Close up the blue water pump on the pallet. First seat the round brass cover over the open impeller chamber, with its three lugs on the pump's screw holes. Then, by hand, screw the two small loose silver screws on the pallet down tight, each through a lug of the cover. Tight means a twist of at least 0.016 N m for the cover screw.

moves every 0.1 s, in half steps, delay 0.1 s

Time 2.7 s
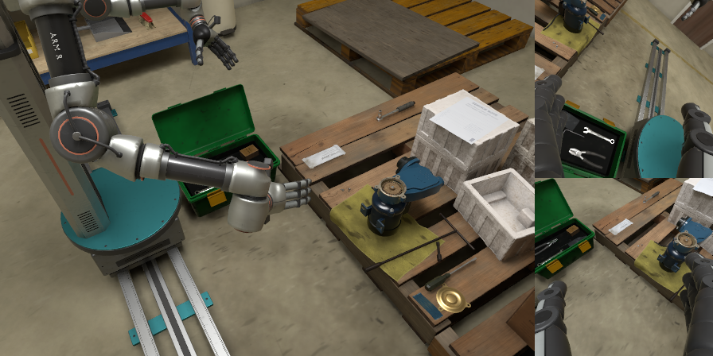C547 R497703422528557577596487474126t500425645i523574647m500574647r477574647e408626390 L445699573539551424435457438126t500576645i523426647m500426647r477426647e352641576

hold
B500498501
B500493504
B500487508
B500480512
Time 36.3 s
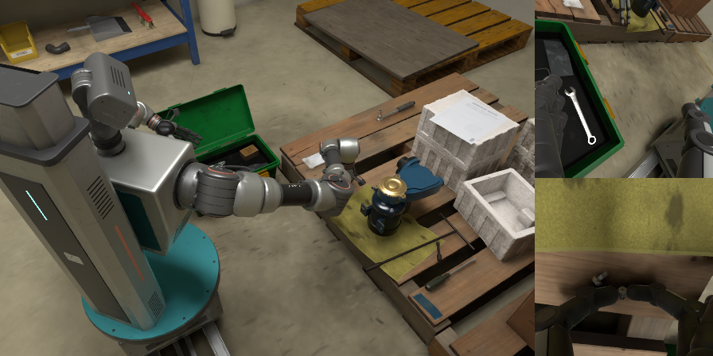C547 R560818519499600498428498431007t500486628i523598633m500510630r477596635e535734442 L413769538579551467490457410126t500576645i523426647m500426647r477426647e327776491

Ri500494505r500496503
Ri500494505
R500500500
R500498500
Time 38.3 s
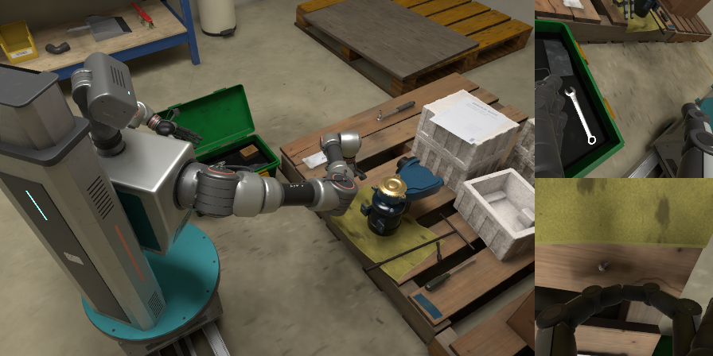C547 R560811519499600498428498431000t500491629i523600632m500504630r477599632e538731440 L413769538579551467490457410126t500576645i523426647m500426647r477426647e327776491

R501496506500534500500t500500499i500498502m500499498r500498502
R503492510500570498500t500495500i500503497m500506499r500503497
R503494508500590498500t500491500i500506495m500512500r500507494
R503498505500598498500t500491501m500511501r500508493
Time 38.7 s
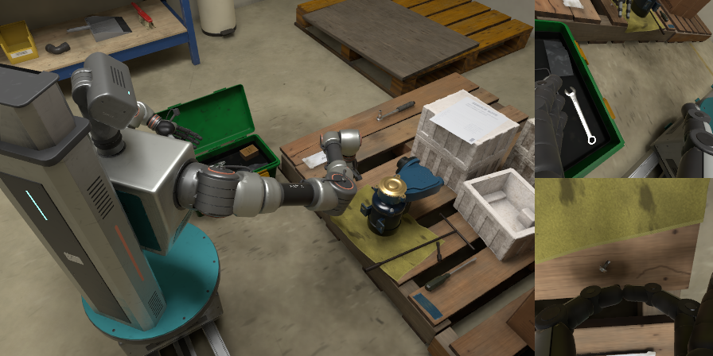C547 R560810521499600499405499468005t500487628i523598634m500510630r477596635e537733441 L413769538579551467490457410126t500576645i523426647m500426647r477426647e327776491

R504498501500600498500m500508501
R506498501500600498500i500503497
R506498501500600498500t500498500
R504500501500600500500i500502498
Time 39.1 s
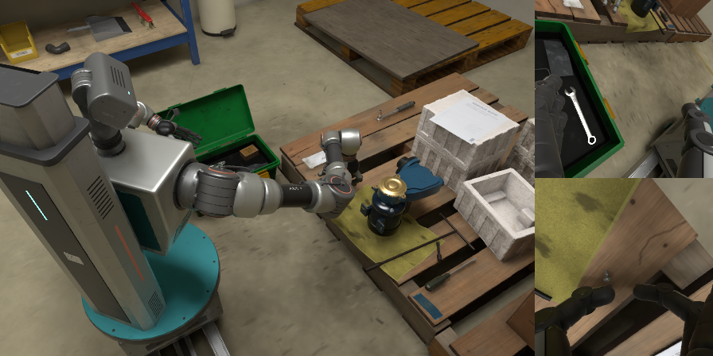C547 R561809521500600500406500534018t500482629i523601631m500517631r477601631e535735441 L413769538579551467490457410126t500576645i523426647m500426647r477426647e327776491

R504500501500600500500i500503497
R504498501500602500500
R506500501500602500500
R506500501500600500500e494508503
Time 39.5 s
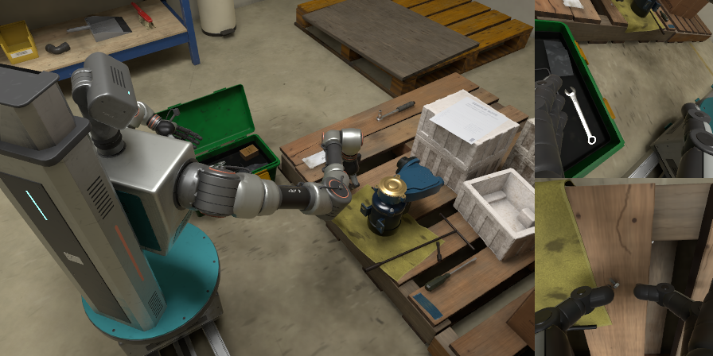C547 R562809521500600500457500590019t500481629i523600631m500518631r477601631e533738441 L413769538579551467490457410126t500576645i523426647m500426647r477426647e327776491

R504500501500600500500
R504498499500600500500
R504498499500600500500
R504498501500600500500
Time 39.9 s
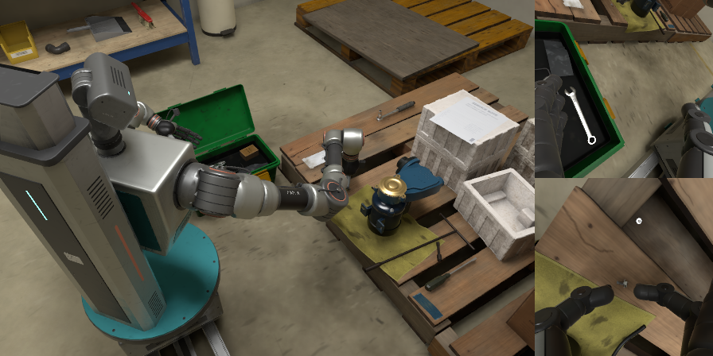C547 R563809521500600500540500592019t500481629i523600631m500518631r477601631e531741442 L413769538579551467490457410126t500576645i523426647m500426647r477426647e327776491

R506500501500600500500
R506500499498600500500
R504500501500600500500
R506498501500600498500e487510508
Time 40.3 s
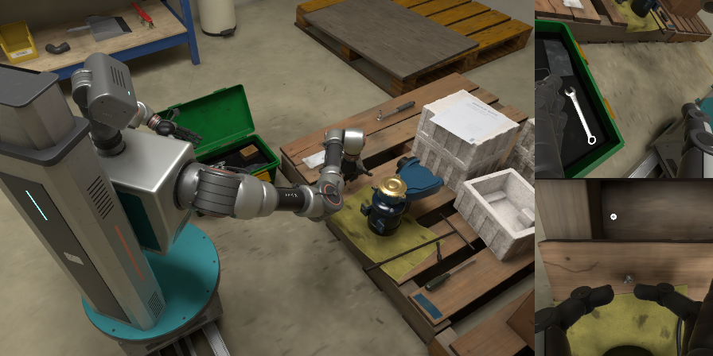C547 R565809521500600501592500538019t500481629i523600631m500518631r477601631e527745444 L413769538579551467490457410126t500576645i523426647m500426647r477426647e327776491

R508500501500594500500
R512498500500584500500
R508500499498552500500
hold
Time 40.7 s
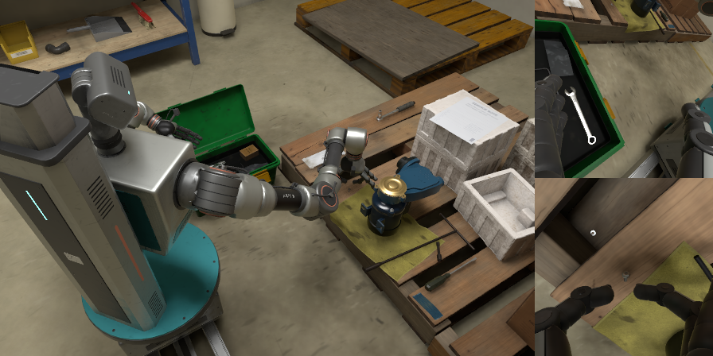C547 R566808521500600501598501482019t500481629i523600631m500518631r477601631e525746446 L413769538579551467491457410126t500576645i523426647m500426647r477426647e327776491

R500500500500502498500
hold
hold
R502518498500504498500
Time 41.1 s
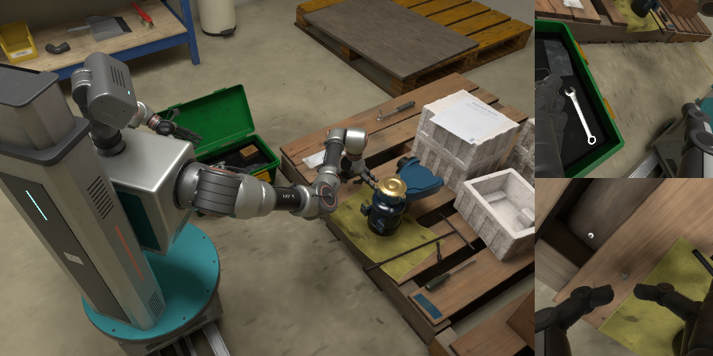C547 R567808521500600500598500479019t500481629i523600631m500518631r477601631e525746446 L413769538579551467490457410126t500576645i523426647m500426647r477426647e327776491

R503536496498508498500
R500540498498508498500
R500532500498506498500
R502524498
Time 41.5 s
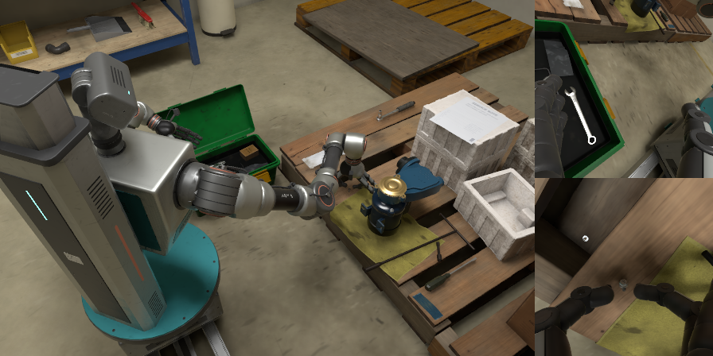C547 R567815521502600499597498474019t500481629i523600631m500518631r477601631e523747448 L413769538579551467490457410126t500576645i523426647m500426647r477426647e327776491

R500516500500500498500
R500510500
hold
Ri500502498
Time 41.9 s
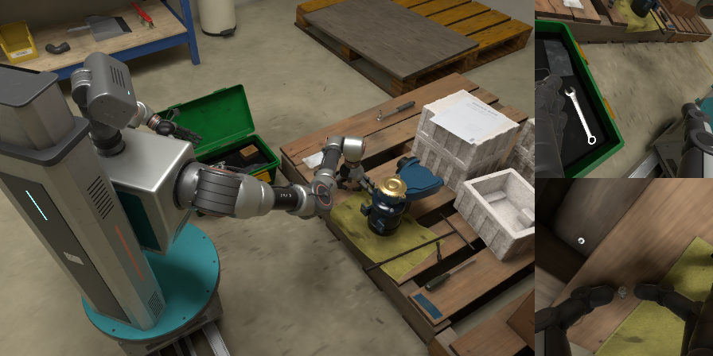C547 R567818520503600499596497474019t500481629i523602630m500518631r477601631e522748449 L413769538579551467490457410126t500576645i523426647m500426647r477426647e327776491

Ri500502497
hold
R498500498i500502497
R498496498i500502497
R500496498i500503496
R500500498i500503495
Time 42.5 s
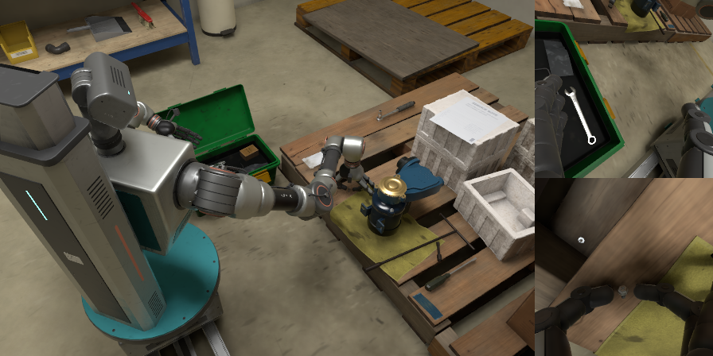C547 R567818520503600499596497474019t500481629i523602630m500518631r477601631e522748448 L413769538579551467490457410126t500576645i523426647m500426647r477426647e327776491

R500504498i500504495
R500506498i500504494
Ri500504493
R500504500i500505492
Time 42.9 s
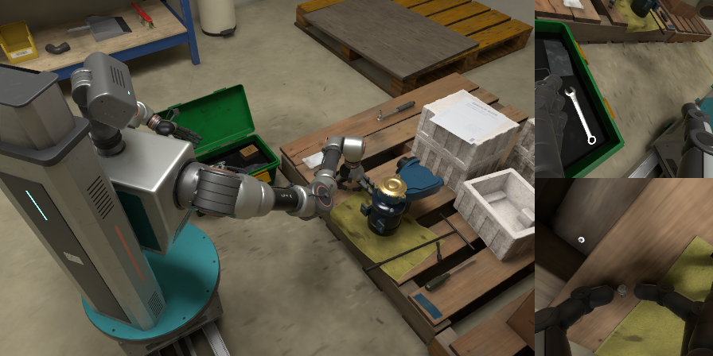C547 R567818520503600499597497474019t500481629i523602630m500518631r477601631e522748448 L413769538579551467490457410126t500576645i523426647m500426647r477426647e327776491

Ri500506492
Ri500506491
Rt500503500i500503496m500497500r500501499
Rt500505500i500499501m500495500
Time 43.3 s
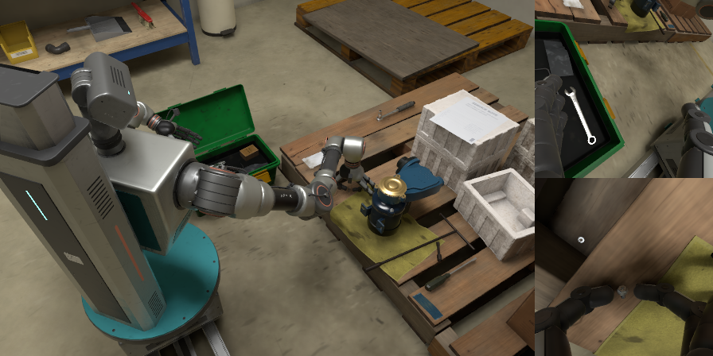C547 R567818520503600499597497474019t500481629i523605627m500517631r477601630e522748448 L413769538579551467490457410126t500576645i523426647m500426647r477426647e327776491

Ri500498502m500495500
Rt500504500m500495500r500502498
Rm500495500
Rt500503500m500495500
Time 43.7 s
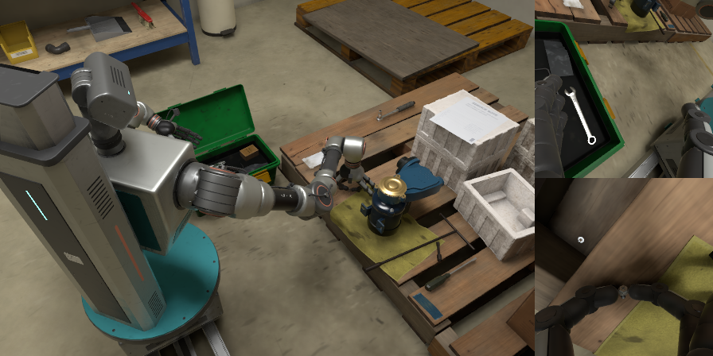C547 R567818520503600499596497474008t500486629i523603629m500512631r477600631e522748448 L413769538579551467490457410126t500576645i523426647m500426647r477426647e327776491

Rt500500499i500499500m500497499r500502498
Rt500503498i500497503m500494496r500499500
Ri500494505r500496503
Ri500492506m500494497r500495504
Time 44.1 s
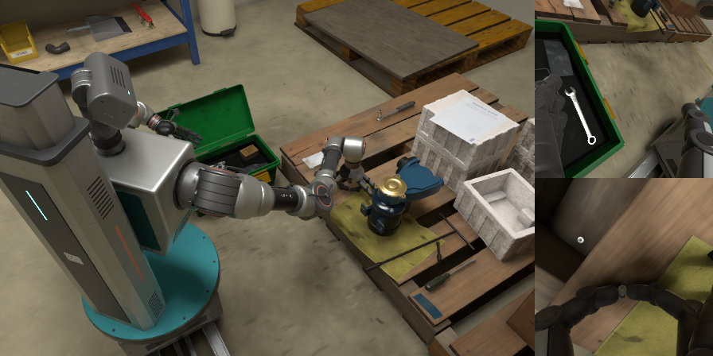C547 R567818520503600499596497474006t500486628i523602630m500510630r477598633e522748448 L413769538579551467490457410126t500576645i523426647m500426647r477426647e327776491

Ri500492506r500497502
Ri500494505r500499501
Ri500494505
hold
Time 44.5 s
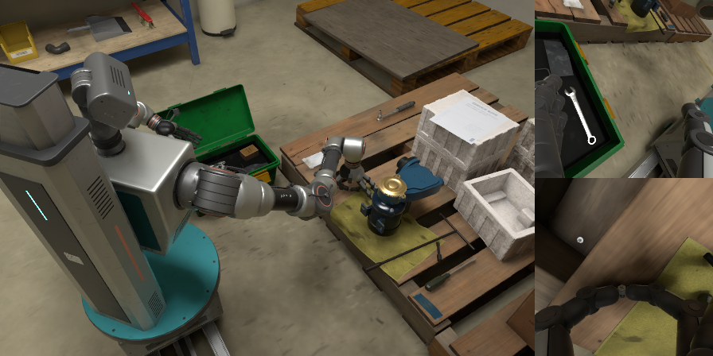C547 R567818520503600499596497473006t500486628i523600632m500509630r477591639e522748448 L413769538579551467490457410126t500576645i523426647m500426647r477426647e327776491

hold
Rr500499500
R498502500
R498498500
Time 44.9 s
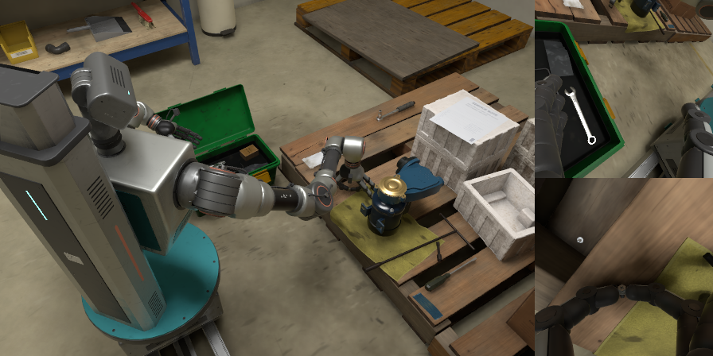C547 R567818520503600499596496473006t500486628i523599632m500509630r477591639e522748448 L413769538579551467490457410126t500576645i523426647m500426647r477426647e327776491

R498494502i500494505r500496503
R500490502i500494505r500494504
R500486500t500503499i500494505r500495503
R500482500i500496503r500499500
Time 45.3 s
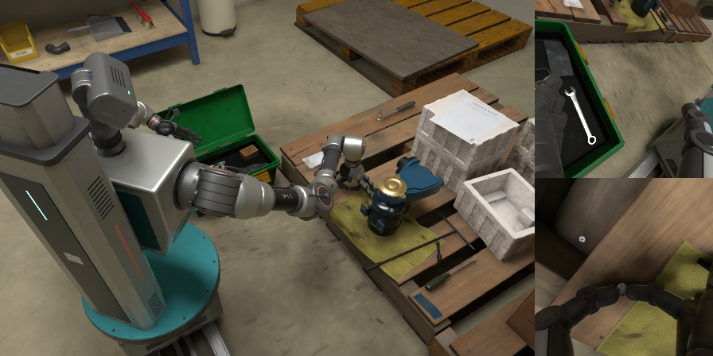C547 R567816520503600499596497474005t500486628i523594637m500509630r477586641e522748448 L413769538579551467491457410126t500576645i523426647m500426647r477426647e326776491

R500478500r500500499
R502474500r500499500
R502480498r500497502
R500490500
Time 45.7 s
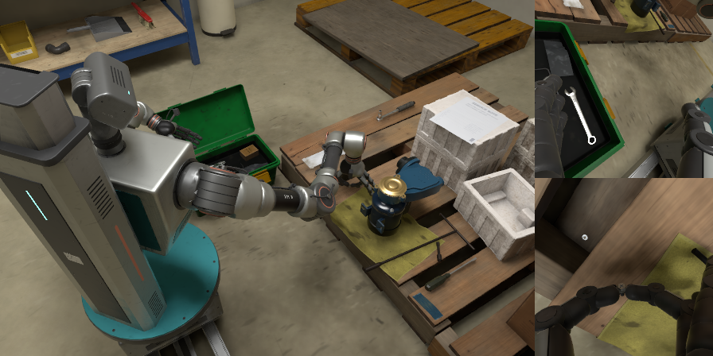C547 R567811520503600499596497474005t500486628i523591639m500509630r477584642e523748446 L413769538579551467490457410126t500576645i523426647m500426647r477426647e327776491

hold
hold
hold
R498480500502500500500e512496486
R494456499506500499500
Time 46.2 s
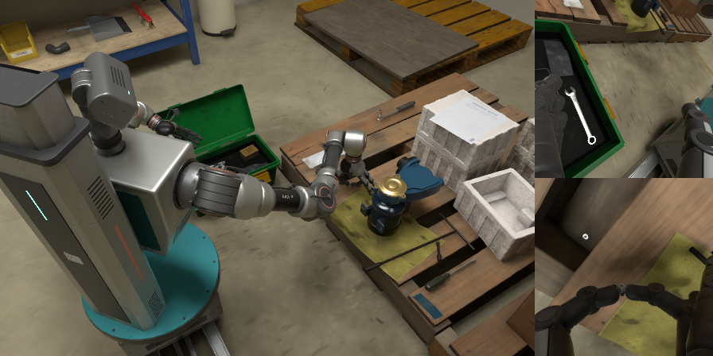C547 R567811520503600499596497474005t500486628i523591639m500509630r477583643e523747446 L413769538579551467490457410126t500576645i523426647m500426647r477426647e327776491

R492438497513500496500
R492428497517500494500
R493422495521502495500
R490422497523502495500
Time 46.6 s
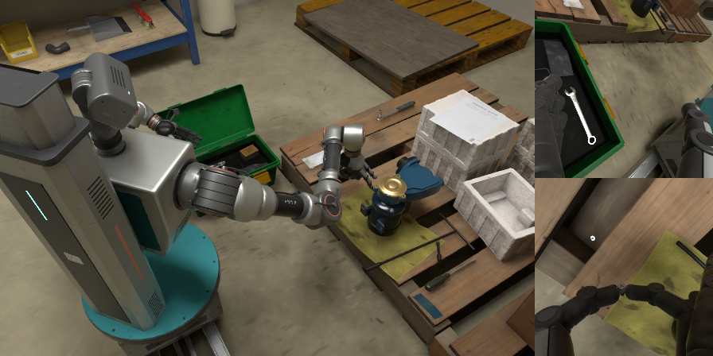C547 R565796520507599510596496473005t500486628i523591639m500509630r477583643e528749434 L413769538579551467490457410126t500576645i523426647m500426647r477426647e327776491

R490422497525500493500
R493422495527500492500
R493422491527500492500
R496424487527500492500e511498447
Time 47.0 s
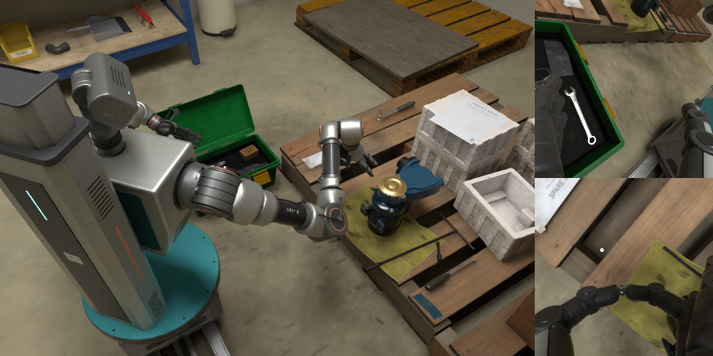C547 R564781519512596527596496472005t500486629i523591639m500509630r477583643e530750426 L413769538579551467490457410126t500576645i523426647m500426647r477426647e327776491

R503428480529500492500
R508432473529500492500
R515440464529500492500
R522450457529500492500
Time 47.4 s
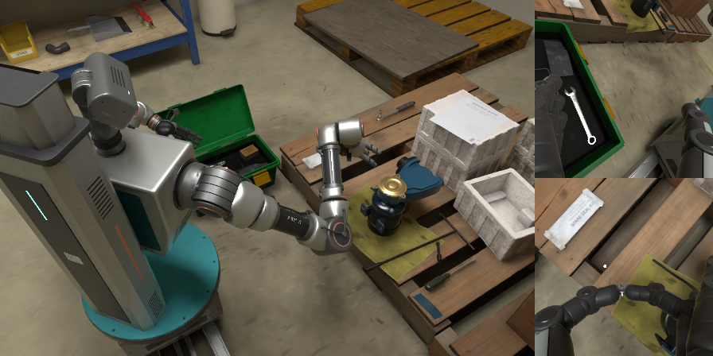C547 R564764515518587547596495471005t500486629i523591639m500509630r477583643e532750413 L413769538579551467490457410126t500576645i523426647m500426647r477426647e327776491

R530462448529500494500
R534472442529500492500
R537482439529500492500
R539492435529502492500
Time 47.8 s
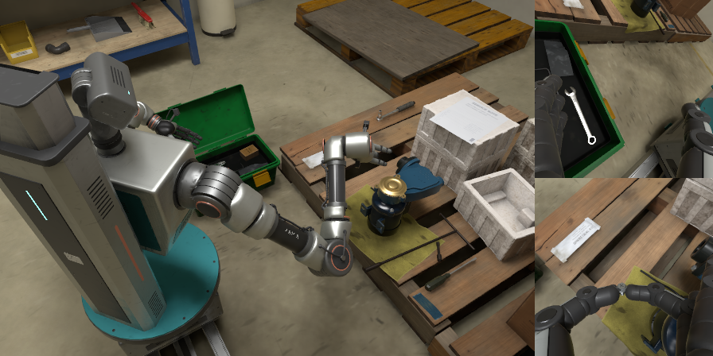C547 R570755505523573565595496470005t500486629i523591639m500509630r477583643e529752397 L413769538579551467491457410126t500576645i523426647m500426647r477426647e326776491

R544500433529502492500
R546504434528500490500
R546506432528500490500
R544506431527502492500
